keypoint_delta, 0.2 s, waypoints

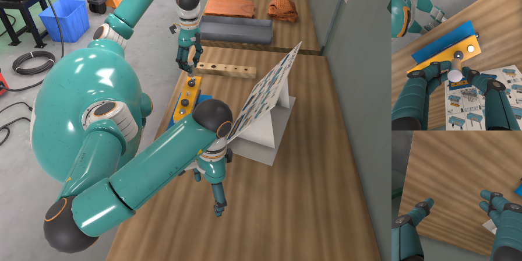R 27 570 358, 0 100 -1, -33 1 94, 86, tips 0 -52 145, 12 51 147, -12 51 147. L -22 537 855, 2 100 1, 66 -2 75, 17, tips 0 17 145, 12 -18 146, -12 -18 147. Base. Camera 784, -1 71 70, 100 1 0

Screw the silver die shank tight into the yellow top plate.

R500501499502500496497499504t500500500i500500500m500500500 L491510455479500495517500505t500485494i500512496m500513496 B500500500
